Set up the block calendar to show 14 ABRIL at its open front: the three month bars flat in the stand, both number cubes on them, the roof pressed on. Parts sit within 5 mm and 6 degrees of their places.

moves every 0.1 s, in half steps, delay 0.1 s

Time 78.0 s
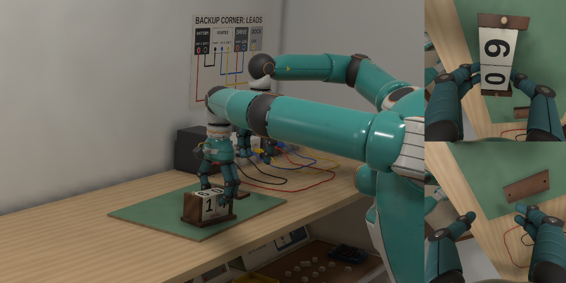C512 R530607708500600499451501587068t500457645i512542647m488542647e600550737 L506622666501600499430502571045t500531645i512470646m488469646e530558595

R464530530502566500500 Lt500509500i500492500m500492500
R462530529500566500500 L500496500t500507500i500493500
R464530530500568500500 L500478500m500495500
R468530530502568500500 L499454494t500502500i500497500
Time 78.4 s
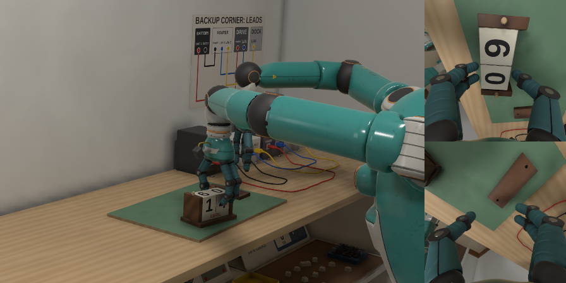C512 R522613715501600499499501600069t500457645i512542647m488542647e594555736 L506620666501600499430502571059t500539645i512463646m488462646e530557595

R470528529502564500500 L501440474500496500500
R470526527502562500500e477508493 L504436448500492500500
R473520521500550502500 L504454417500488500500
R479514514500536502500 L504476397500486500500
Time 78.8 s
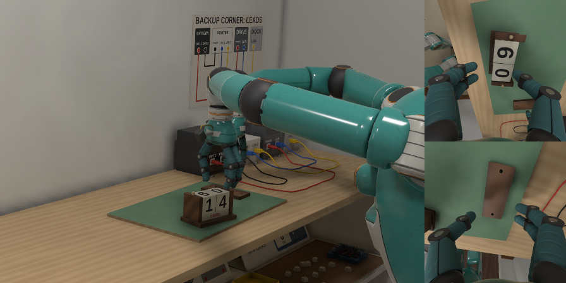C512 R516618721500600499542500591069t500457645i512542647m488542647e589557735 L507608655500600499426501567061t500540645i512461646m488462646e522549582

R486512510502528500500 L504486385500484498500
R488508508502520500500 L507486381498482498500
R493504505500512500500 L507488381498482500500e478474382
L509488381498482500500e488476384
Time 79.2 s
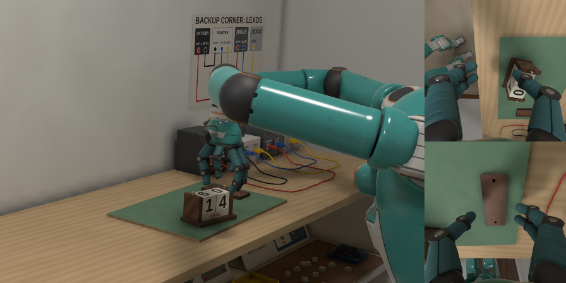C512 R513621722500600500556500583069t500457645i512542647m488542647e587558734 L508605630500600500418500558061t500540645i512461646m488462646e514544556

L511486382500484498500
L513486382498484498500
R500498500 L510486384498482500500
L509490388498482500500
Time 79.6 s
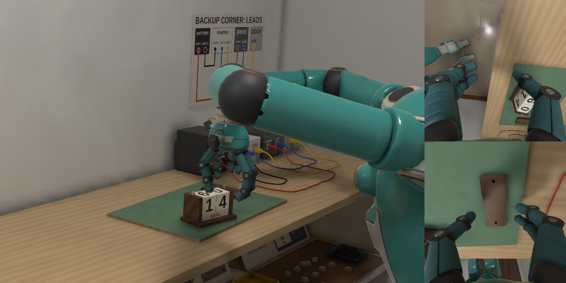C512 R514620722500600500556500583069t500457645i512542647m488542647e587558734 L511601605500600500412500547061t500540645i512461646m488462646e515540530

L508490398500486498500
L505490411500488498500
L503492429498490500500
L504494448498492500500
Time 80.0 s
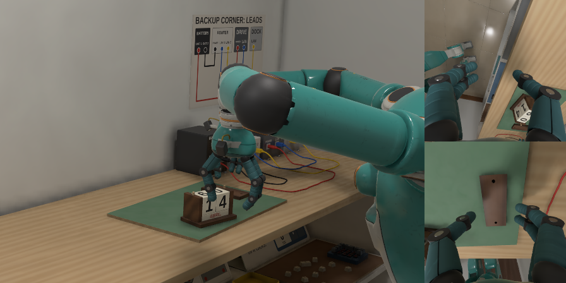C512 R514620722500600500556500583069t500457645i512542647m488542647e587559734 L512599586500600500408499538061t500540645i512461646m488462646e521540511

L503496462498494500500e519492465
L502496470500496500500e518492471
L499498482500498500500
hold
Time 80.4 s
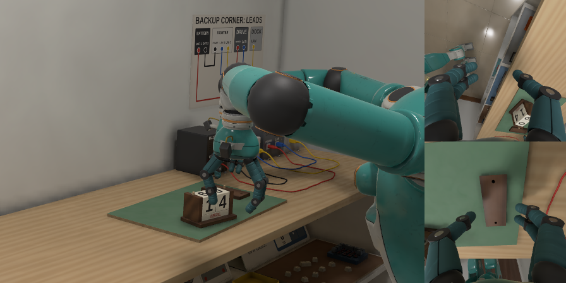C512 R514621722500600500556500583069t500457645i512542647m488542647e587559734 L513599579500600500406500535061t500540645i512461646m488462646e525539505

hold
hold
R500520500
R498540500
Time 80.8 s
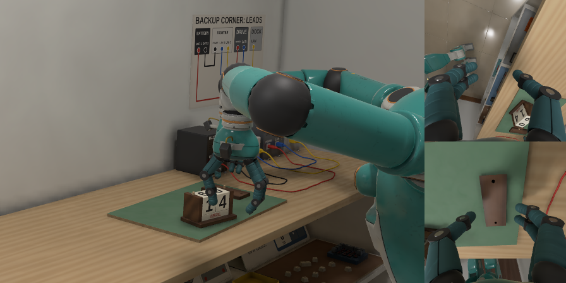C512 R514622722500600500556500583069t500457645i512542647m488542647e587559734 L513599579500600500406500535061t500540645i512461646m488462646e525538505

R498552498
R498548498
R500538500
R500524502
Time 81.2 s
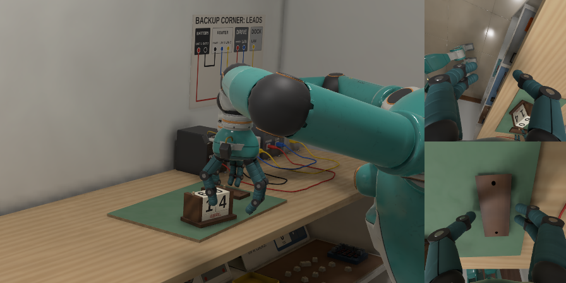C512 R513632722500600500556500583069t500457645i512542647m488542647e586563734 L513599579500600500406500535061t500540645i512461646m488462646e525539505

R500512500
hold
hold
hold
Rt500509500i500492500m500492500
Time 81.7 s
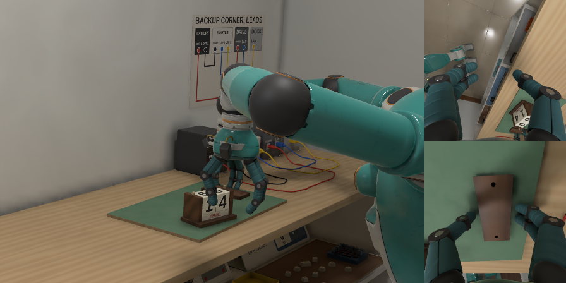C512 R513633722500600500556500583069t500457645i512543646m488543647e586564734 L513599579500600500406500535061t500540645i512461646m488462646e525539505

Rt500502500i500499500m500499500
Rt500505500i500495500m500495500
Rt500508499i500492499m500491499
Rt500510498i500491499m500490499
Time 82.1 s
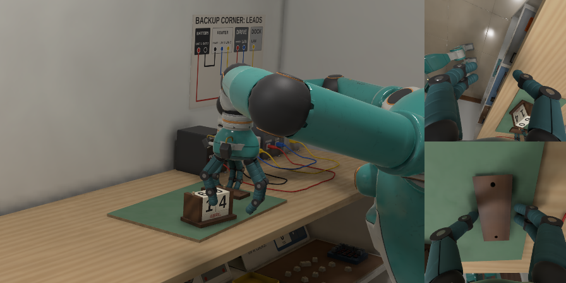C512 R513633722500600500556499583059t500463645i512539646m488540646e586564734 L513599579500600500406500535061t500540645i512461646m488462646e525539505

Rt500510498i500491499m500490499
Rt500509499i500491500m500491500
hold
Ri500490499m500491499
hold
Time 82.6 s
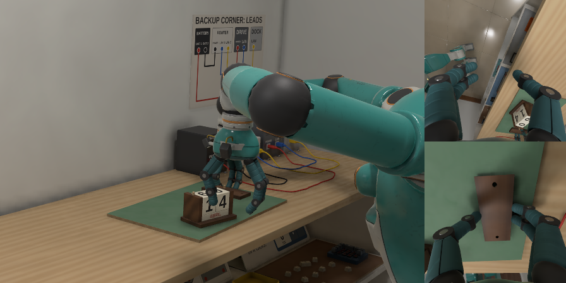C512 R513633723500600500556499583052t500467645i512536646m488536647e586564734 L513599579500600500406500535061t500540645i512461646m488462646e525539505

hold
R498480498
R498454491500494500500
R498430469500476500500
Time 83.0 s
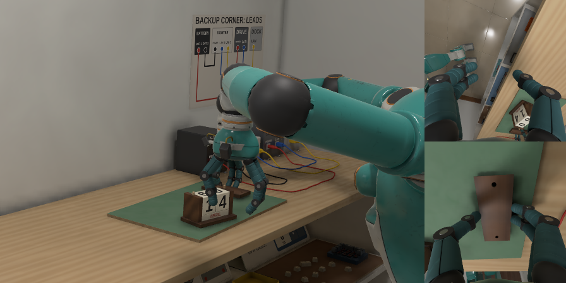C512 R513629722500600500555499584051t500466645i512535646m488535646e586562734 L513599579500600500406500535061t500540645i512461646m488462646e525539505

R495424440500456500500
R493438419500442500500
R491458409500434500500 L500500500
R488468404500430500500e459494480
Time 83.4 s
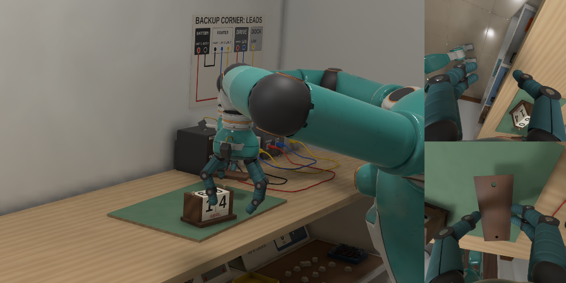C512 R512615706500600501518499598051t500466645i512535646m488535646e582559732 L513599579500600500406500535061t500540645i512461646m488462646e525538505

R486472402498430498500e452494474
R487474398498432498500
R487478398498432500500
R488478404498436502500
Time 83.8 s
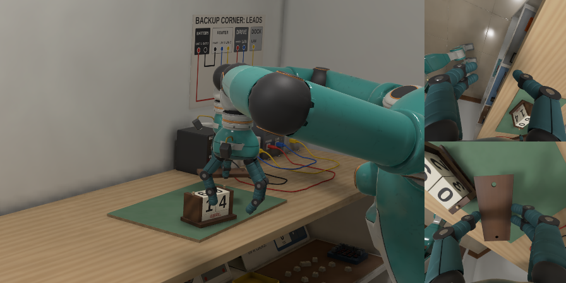C512 R509610684500600500466500594051t500466645i512535646m488535646e571559726 L513599579500600500406500535061t500540645i512461646m488462646e525538505

R490480415500442500500
R492486427500450500500
R493494444500460500500
R494506468498476500500
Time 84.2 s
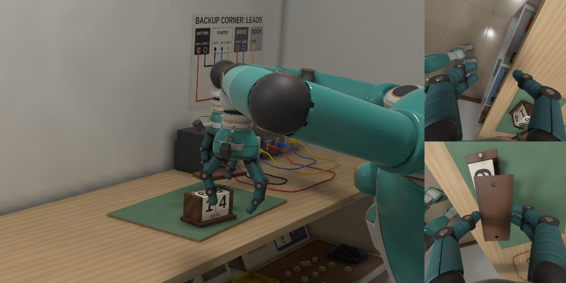C512 R507607668500600500434500575051t500466645i512535646m488535646e562559719 L513599579500600500406500535061t500540645i512461646m488462646e525538505

R494512487498490500500
R498510498500498500500
hold
R500500500
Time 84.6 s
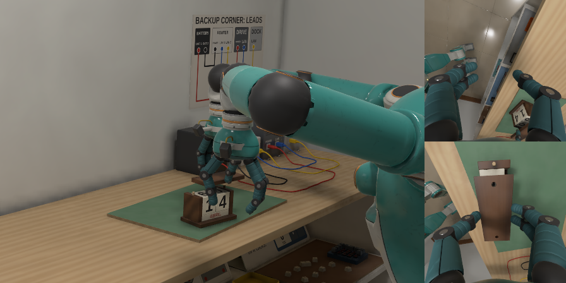C512 R507609667500600500430500572051t500466645i512535646m488535646e561560718 L513599579500600500406500535061t500540645i512461646m488462646e525538505

hold
hold
R489502492
R481504482
R478508479
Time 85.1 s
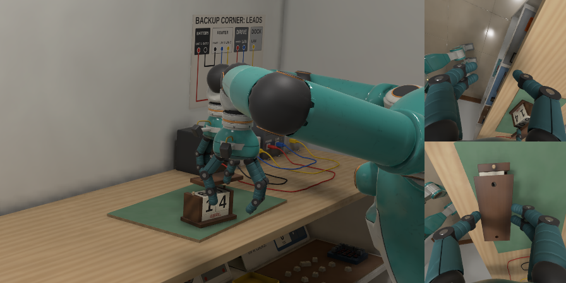C512 R505609665500600500431500572051t500466645i512535646m488535646e559561716 L513599579500600500406500535061t500540645i512461646m488462646e525538505

R477510481500500502500
R484510489
R493510497
hold
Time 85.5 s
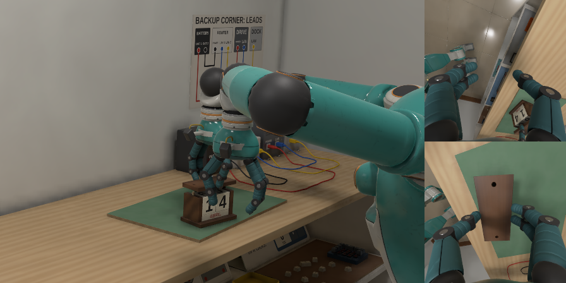C512 R501611662499600500431500572051t500466645i512535646m488535646e556562713 L513599579500600500406500535061t500540645i512461646m488462646e525538505

hold
hold
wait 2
R502502498
R503504496
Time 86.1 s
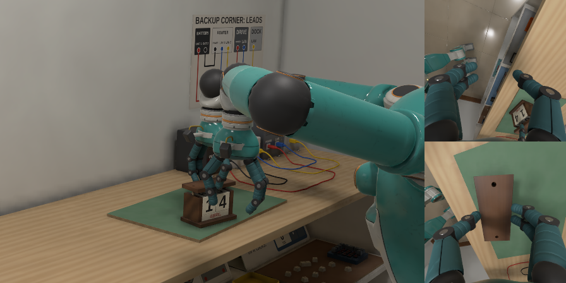C512 R501612662499600500431500572051t500466645i512535646m488535646e556562713 L513599579500600500406500535061t500540645i512461646m488462646e525538505

R503504496
R500504498
R498506500
R498506500
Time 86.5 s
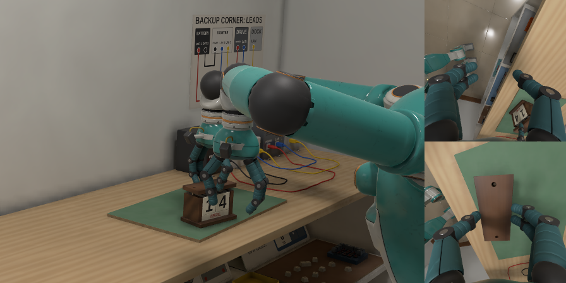C512 R502613662499600500431500572051t500466645i512535646m488535646e556563713 L513599579500600500406500535061t500540645i512461646m488462646e525538505

R500506500
R502508500
R502508500
R502508498
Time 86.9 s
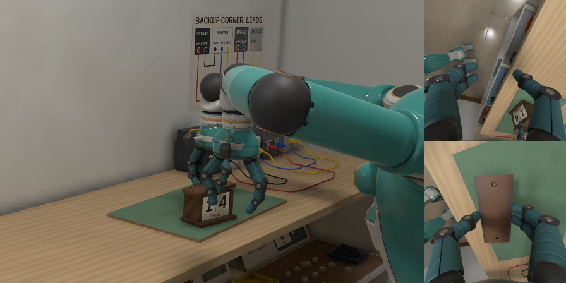C512 R502614662499600500431499572051t500466645i512535646m488535646e556563713 L513599579500600500406500535061t500540645i512461646m488462646e525538505

R502508498
R500506498
hold
R500508498
hold
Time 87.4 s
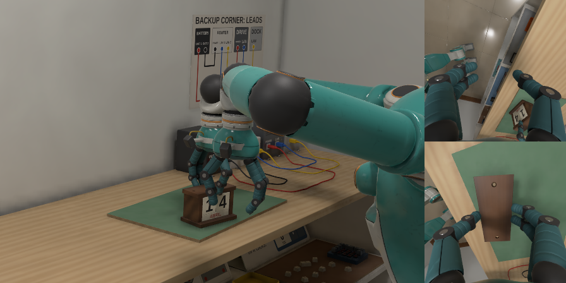C512 R502615662499600500431499572051t500466645i512535646m488535646e556564713 L513599579500600500406500535061t500540645i512461646m488462646e525538505

R500500500
hold
hold
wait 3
R500496498
